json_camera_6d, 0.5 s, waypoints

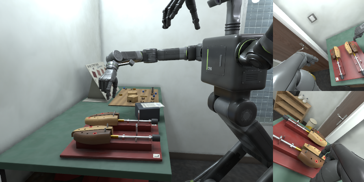R -126 27 884, -1 100 10, -18 9 -98, 49, tips 15 2 125, 15 88 123, 6 44 75, -10 40 66, -22 39 60. L 150 -218 595, 0 97 22, 97 -6 25, 96, tips 15 12 123, 21 -106 124, 4 -106 125, -13 -107 122, -28 -104 102. Base. Camera 361, 0 -98 -22
{"right": {"position": [-0.126, 0.027, 0.884], "rotation": [0.983, 0.026, -0.182, -0.184, 0.093, -0.978], "gripper": 0.049, "thumb": [0.015, 0.002, 0.125], "index": [0.015, 0.088, 0.123], "middle": [0.006, 0.044, 0.075], "ring": [-0.010, 0.040, 0.066], "little": [-0.022, 0.039, 0.060]}, "left": {"position": [0.150, -0.218, 0.595], "rotation": [-0.259, -0.215, 0.942, 0.966, -0.056, 0.253], "gripper": 0.096, "thumb": [0.015, 0.012, 0.123], "index": [0.021, -0.106, 0.124], "middle": [0.004, -0.106, 0.125], "ring": [-0.013, -0.107, 0.122], "little": [-0.028, -0.104, 0.102]}, "base": [0.000, 0.000, 0.000]}

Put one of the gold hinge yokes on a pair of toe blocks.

{"right": {"position": [-0.090, 0.005, 1.009], "rotation": [0.914, 0.071, -0.399, -0.404, 0.097, -0.909], "gripper": 0.029, "thumb": [0.016, 0.015, 0.107], "index": [0.017, 0.071, 0.108], "middle": [0.006, 0.044, 0.075], "ring": [-0.010, 0.040, 0.065], "little": [-0.022, 0.039, 0.060]}, "left": {"position": [0.150, -0.217, 0.595], "rotation": [-0.259, -0.214, 0.942, 0.966, -0.056, 0.253], "gripper": 0.096, "thumb": [0.015, 0.012, 0.123], "index": [0.021, -0.106, 0.124], "middle": [0.004, -0.106, 0.125], "ring": [-0.013, -0.107, 0.122], "little": [-0.028, -0.104, 0.102]}, "base": [0.000, 0.000, 0.000]}
